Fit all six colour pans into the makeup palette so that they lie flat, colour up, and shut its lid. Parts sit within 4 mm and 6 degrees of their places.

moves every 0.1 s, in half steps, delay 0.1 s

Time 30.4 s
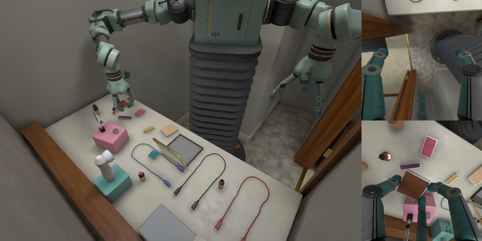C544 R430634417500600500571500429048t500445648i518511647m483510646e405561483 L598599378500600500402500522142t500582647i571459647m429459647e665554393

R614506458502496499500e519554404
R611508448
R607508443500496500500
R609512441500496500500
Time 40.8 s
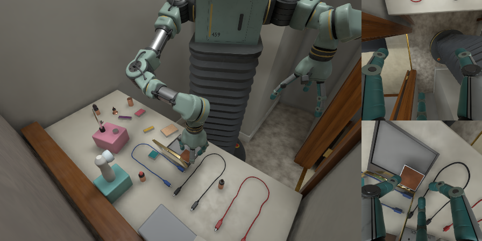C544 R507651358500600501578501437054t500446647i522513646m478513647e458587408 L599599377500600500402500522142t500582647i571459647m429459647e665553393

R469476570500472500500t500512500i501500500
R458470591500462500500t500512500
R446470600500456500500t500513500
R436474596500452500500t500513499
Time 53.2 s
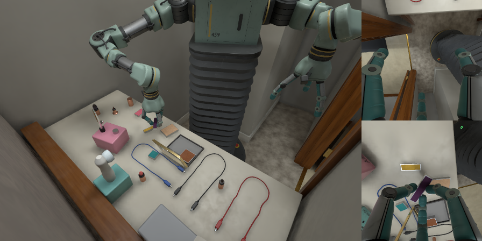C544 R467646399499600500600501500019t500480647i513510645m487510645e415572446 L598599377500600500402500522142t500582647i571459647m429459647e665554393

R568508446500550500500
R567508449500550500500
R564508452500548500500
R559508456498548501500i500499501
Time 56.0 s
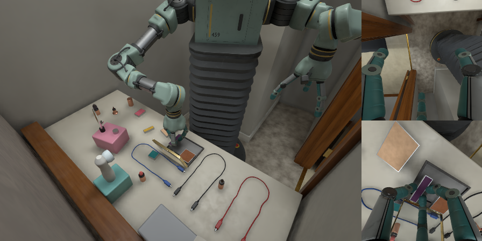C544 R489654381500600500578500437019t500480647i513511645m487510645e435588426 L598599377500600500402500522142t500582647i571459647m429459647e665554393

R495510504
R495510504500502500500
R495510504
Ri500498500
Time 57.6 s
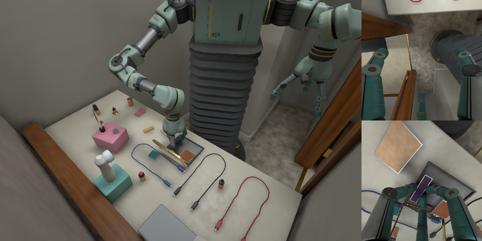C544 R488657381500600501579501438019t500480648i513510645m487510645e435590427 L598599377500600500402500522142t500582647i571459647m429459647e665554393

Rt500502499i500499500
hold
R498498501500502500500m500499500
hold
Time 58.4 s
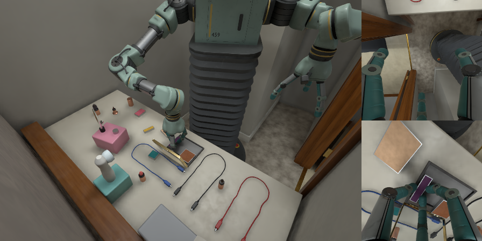C544 R488658381500600501578501438019t500480647i513510645m487510645e435590427 L598599377500600500402500522142t500582647i571459647m429459647e665554393

hold
Rt500503499
R499498503t500498498i503501499m496501500
Rt500495498i508503500m491503501
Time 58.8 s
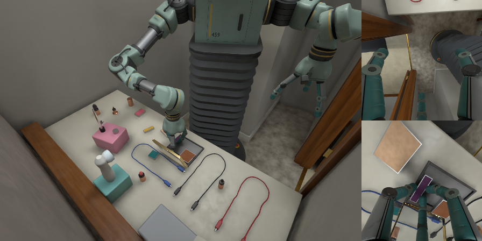C544 R488657381499600501578501438019t500480647i513510645m487510645e435590427 L598599377500600500402500522142t500582647i571459647m429459647e665554393

Rt500494499i510503501m489503501
Ri507502501m494502501
Ri503501501
Rt500500501
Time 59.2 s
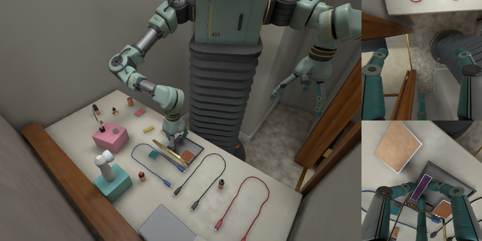C544 R488657381500600501578501438035t500474646i522513646m477513646e435590427 L598599377500600500402500522142t500582647i571459647m429459647e665554393

Ri500500501
hold
hold
hold
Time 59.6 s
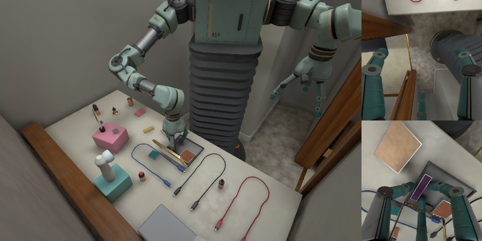C544 R488657381500600501578501438036t500474647i522513647m477513646e435590427 L598599377500600500402500522142t500582647i571459647m429459647e665554393

hold
R499498503
R498498505
hold
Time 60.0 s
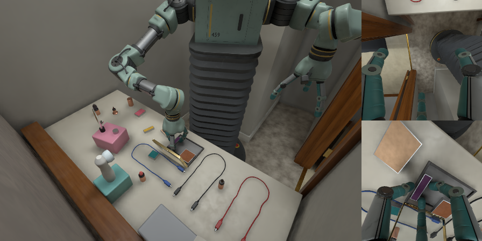C544 R488657381499600501578501438035t500474647i522513647m477513646e435590427 L598599377500600500402500522142t500582647i571459647m429459647e665554393

R498498505
R498498505
hold
hold
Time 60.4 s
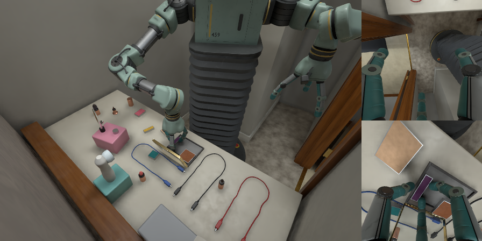C544 R487658382499600501578501438035t500474647i522513647m477513646e435590428 L598599377500600500402500522142t500582647i571459647m429459647e665554393

hold
R500496500
R502492499
R504478499
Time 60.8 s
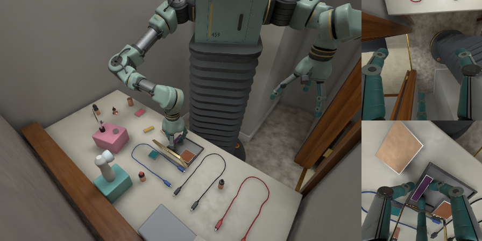C544 R487657382499600501578501438035t500474647i522513647m477513646e435590428 L598599377500600500402500522142t500582647i571459647m429459647e665554393

R503462501
R500452511
R490452527e477468506
R472458554500498500500
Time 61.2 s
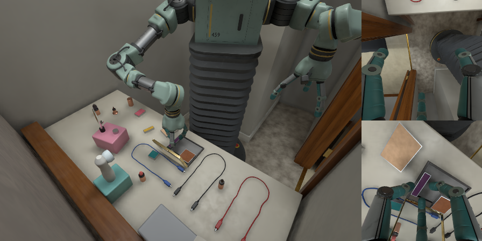C544 R488652382500600501578501438035t500474647i522513647m477513646e434587427 L598599377500600500402500522142t500582647i571459647m429459647e665554393

R450468581500496500500
R431478598
R420486604500496500500
R417492601
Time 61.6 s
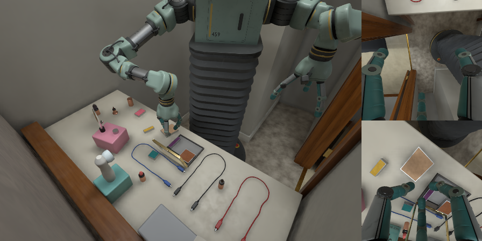C544 R480647394499600500579501439035t500474647i522513647m477513646e426583434 L598599377500600500402500522142t500582647i571459647m429459647e665553393

R415496597500496500500
R415500596
R414500594
R416502593500498500500
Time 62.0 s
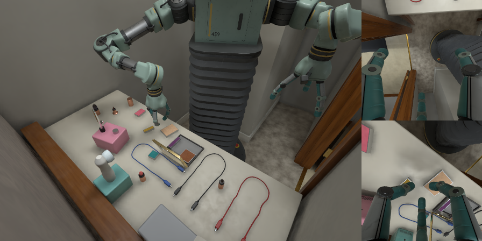C544 R467647409499600500580500440035t500474647i522513647m477513646e415579452 L598599377500600500402500522142t500582647i571459647m429459647e665553393

R415502591500498500500
R420504585500496500500
R424504580
R432510571
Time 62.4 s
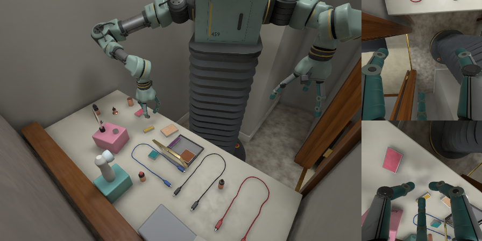C544 R453648423500600500581500442035t500474647i522513647m477513646e408572471 L598599378500600500402500522142t500582647i571459647m429459647e665553393

R439514562
R451520549
R464522536
R478516522
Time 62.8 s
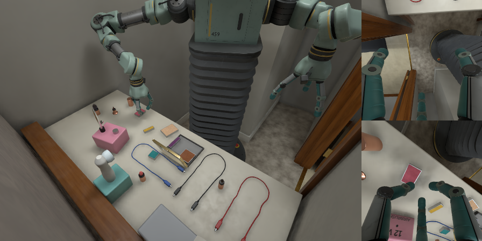C544 R444651432500600500581500442035t500474647i522513647m477513646e406564484 L598599378500600500402500522142t500582647i571459647m429459647e665553393

hold
hold
hold
hold
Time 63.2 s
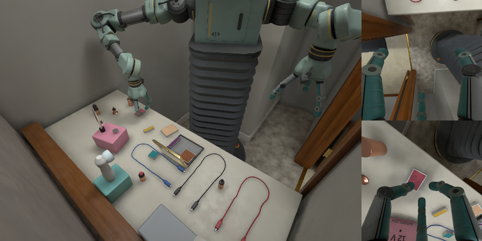C544 R442652434500600500581500442035t500474647i522513647m477513646e405563486 L598599377500600500402500522142t500582647i571459647m429459647e665553393

hold
hold
R503498501
hold
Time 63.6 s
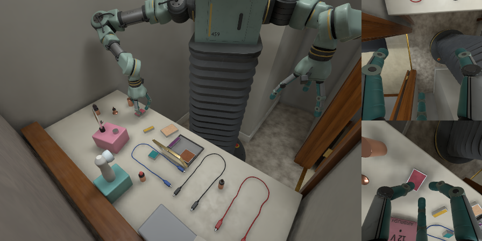C544 R442652434500600500581500442035t500474647i522513647m477513646e405563486 L598599377500600500402500522142t500582647i571459647m429459647e665553393

hold
R503498501t500495500i498498501m502498501
hold
Rt500495500i497498500m502498501
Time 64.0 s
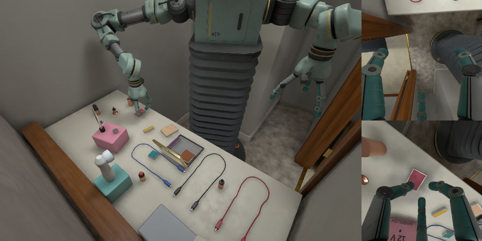C544 R442653434500600500581500442036t500472647i522512647m478512647e406563486 L598599377500600500402500522142t500582647i571459647m429459647e665553393

Rt500494500i496498499m503498500
Rt500494500i496498499m504498499
Rt500494500
Rt500494500
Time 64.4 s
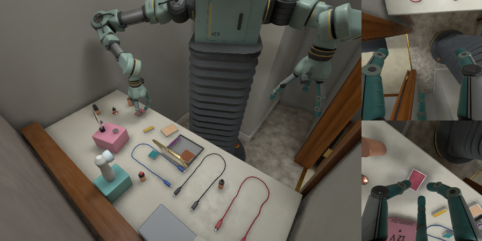C544 R442653434500600500581500442035t500465647i518510647m482510647e406563486 L598599377500600500402500522142t500582647i571459647m429459647e665553393

Rt500494500
Rt500494500m501500500
Rt500495500
hold
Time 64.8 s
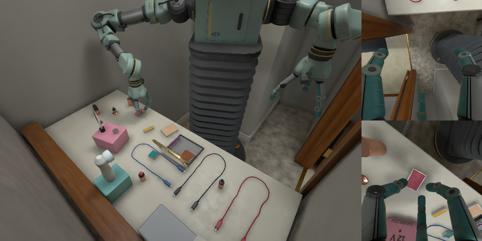C544 R442653434500600500581500442038t500457647i517509647m483510646e406563486 L598599377500600500402500522142t500582647i571459647m429459647e665553393

hold
hold
R501502504
R499510504
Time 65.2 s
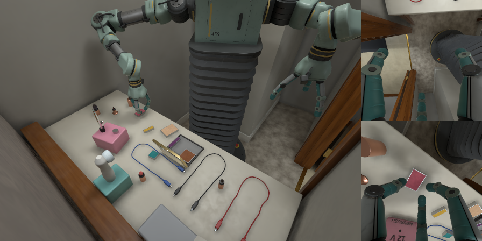C544 R442653434500600500581500442039t500455647i517509647m483510646e406563486 L598599377500600500402500522142t500582647i571459647m429459647e665553393

R499516504500498500500
R499522504
R499522504
R501522502
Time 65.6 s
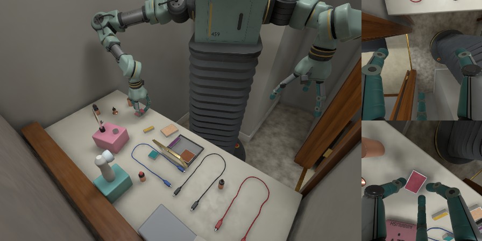C544 R442655434500600500582500443039t500455647i517509647m483510646e406564486 L598599378500600500402500522142t500582647i571459647m429459647e665553393

R501518502
R503516501
R501512502
R503508501
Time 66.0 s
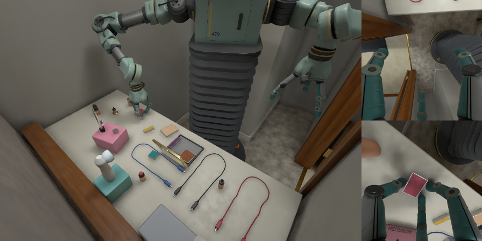C544 R442659434500600500582500443039t500455647i517509647m483510646e406566485 L598599377500600500402500522142t500582647i571459647m429459647e665553393

hold
hold
hold
R501498502
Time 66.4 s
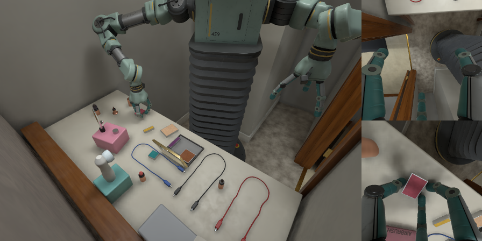C544 R442660434500600500582500443039t500455647i517509647m483510646e406567485 L598599377500600500402500522142t500582647i571459647m429459647e665553393

hold
hold
hold
hold
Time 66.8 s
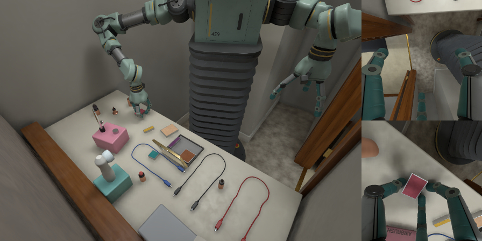C544 R442660434500600500582500443039t500455647i517509647m483510646e406567485 L598599377500600500402500522142t500582647i571459647m429459647e665553393

Rt500504500
hold
Rt500504500
Rt500504500
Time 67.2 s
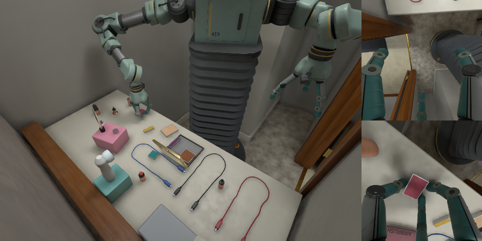C544 R442660434500600500582500443037t500458647i517509647m483510646e406567485 L598599377500600500402500522142t500582647i571459647m429459647e665553393

Rt500504500
Rt500504500
Rt500505499
Rt500506499m500498500
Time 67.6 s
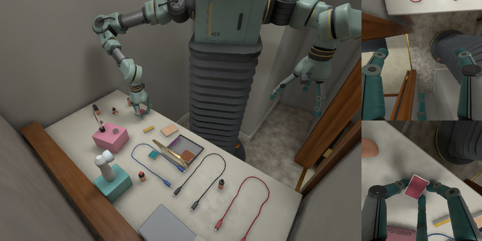C544 R442660434500600500582500443036t500461647i517510647m483510646e406567485 L598599377500600500402500522142t500582647i571459647m429459647e665553393

Ri500499500
Ri500498500m500497500
Rt500505499i500497500
hold
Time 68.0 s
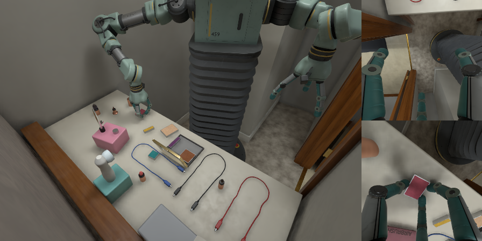C544 R442660434500600500582500443035t500462647i517511647m483511647e406567485 L598599378500600500402500522142t500582647i571459647m429459647e665553393

hold
R501496502
R501494502
R499490503
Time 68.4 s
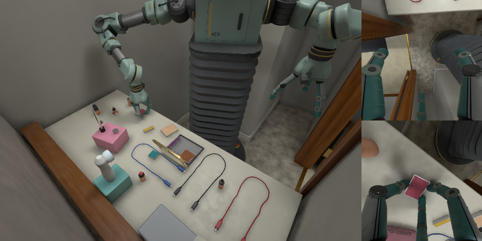C544 R442660434500600500582500443035t500462647i517510647m483510647e406567485 L598599377500600500402500522142t500582647i571459647m429459647e665553393

R501484502
R501482502
R503480501
R503482501
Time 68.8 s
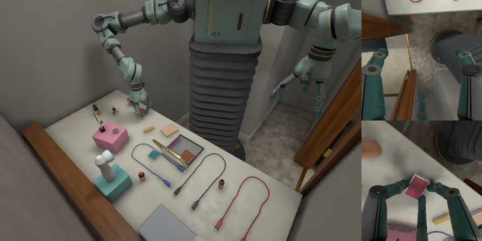C544 R442658435500600500582500443035t500462647i517510647m483510647e406566485 L598599378500600500402500522142t500582647i571459647m429459647e665553393

R503486501
R501490502
hold
hold
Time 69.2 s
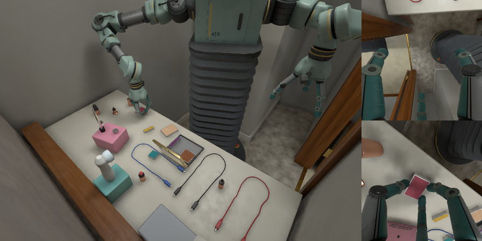C544 R442656435500600500582500443035t500462647i517510647m483510647e406565486 L598599377500600500402500522142t500582647i571459647m429459647e665553393

hold
R507482495500492500500
R511466490500484500500
R522452478500470500500
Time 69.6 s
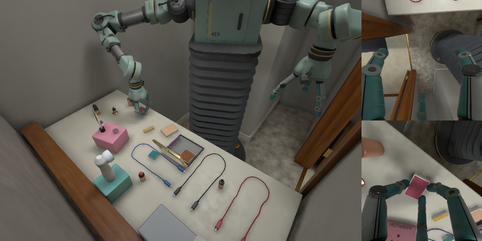C544 R442655434500600500583500444035t500462647i517510647m483510647e406565486 L598599378500600500402500522142t500582647i571459647m429459647e665553393

R531452468500460500500
R541462460500454500500e503514448
R547476452500450500500
R552484448500450500500
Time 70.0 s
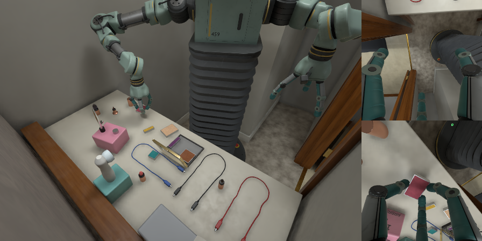C544 R447648429500600500593500462035t500462647i517510647m483510647e406565482 L598599378500600500402500522142t500582647i571459647m429459647e665553393

R554488443500450500500
R560488441500450500500
R562490436500450500500
R565492433500448500500
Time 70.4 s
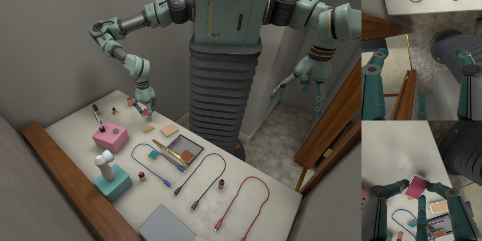C544 R455647420500600500599500489035t500462647i517510647m483510647e407570470 L598599377500600500402500522142t500582647i571459647m429459647e665554393

R567494432500448500500
R570496433500450500500
R570496433500450500500
R572496432500450500500
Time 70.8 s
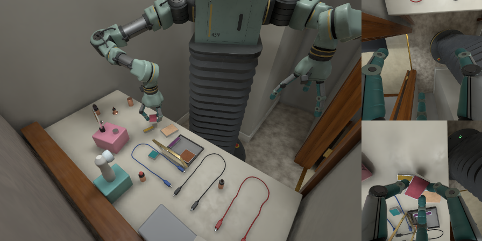C544 R466646409500600500598500517035t500462647i517510647m483510647e412574455 L598599377500600500402500522142t500582647i571459647m429459647e665554393

R571496431498450501500
R573498425498450501500e557502397
R576502420498450501500
R579504417500450500500
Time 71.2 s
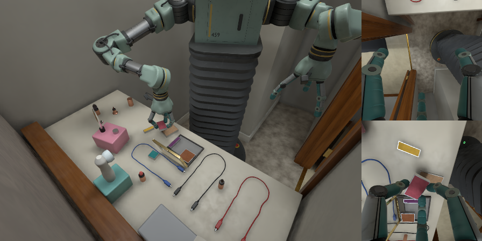C544 R477646397500600500590500544035t500462647i517510647m483510647e419576440 L598599377500600500402500522142t500582647i571459647m429459647e665554393

R577508418500450500500
R572512422500450500500
R561518426498452501500
R547524439500462500500
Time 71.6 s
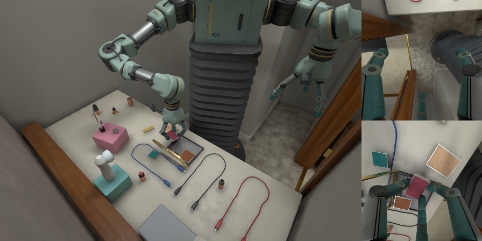C544 R489648384499600500575500567035t500462647i517510647m483510647e431576424 L598599377500600500402500522142t500582647i571459647m429459647e665553393

R529528456499472498500
R516520473499484498500
hold
hold
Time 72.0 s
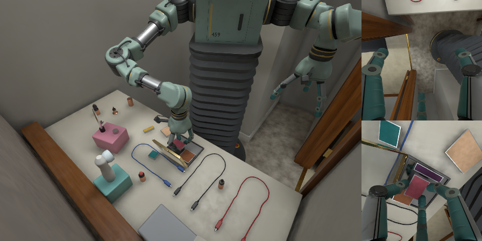C544 R494652377500600501564500577035t500462647i517510647m483510647e438577417 L599599377500600500402500522142t500582647i571459647m429459647e665553393

R498500501498500501500
hold
hold
hold
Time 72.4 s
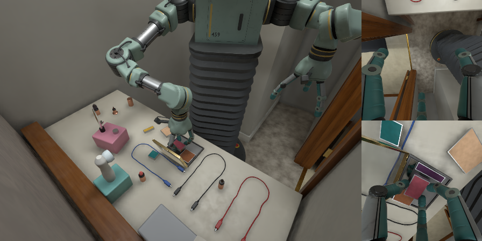C544 R494653376500600500563500578035t500462647i517510647m483510647e439578417 L598599377500600500402500522142t500582647i571459647m429459647e665553393

hold
hold
R498498505
hold
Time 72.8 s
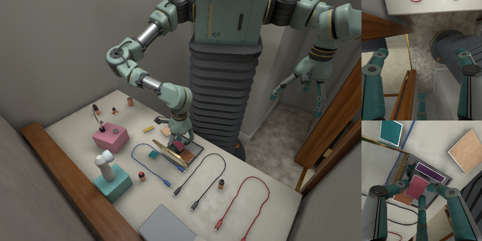C544 R494653376500600500563500578035t500462647i517510647m483510647e439578417 L598599377500600500402500522142t500582647i571459647m429459647e665553393

hold
hold
hold
R496500501
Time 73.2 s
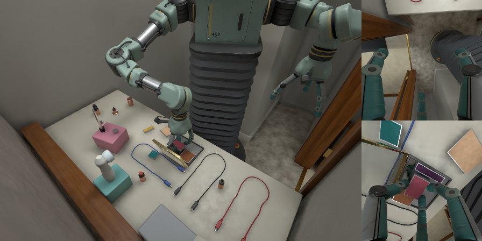C544 R494653376500600500563500577035t500462647i517510647m483510647e439578417 L598599377500600500402500522142t500582647i571459647m429459647e665553393

R496506499
R495510498
R495512498
R497508499
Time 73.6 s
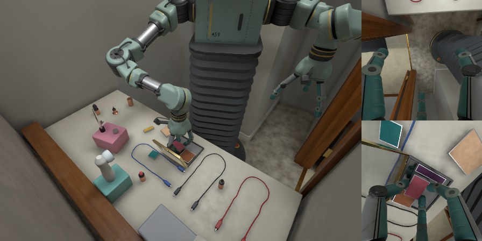C544 R493654376500600500563500577035t500462647i517510647m483510647e439578417 L598599377500600500402500522142t500582647i571459647m429459647e665553393

hold
hold
hold
R499500503
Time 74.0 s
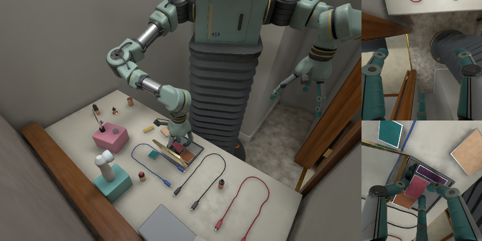C544 R493655376500600500563500577035t500462647i517510647m483510647e439579417 L598599377500600500402500522142t500582647i571459647m429459647e665553393

R499502503
R501506502
R501506502
R501506502
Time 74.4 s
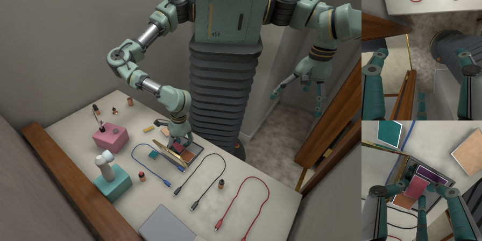C544 R493656376500600500563500577035t500462647i517510647m483510647e439579417 L598599377500600500402500522142t500582647i571459647m429459647e665553393

R501506502
hold
hold
hold
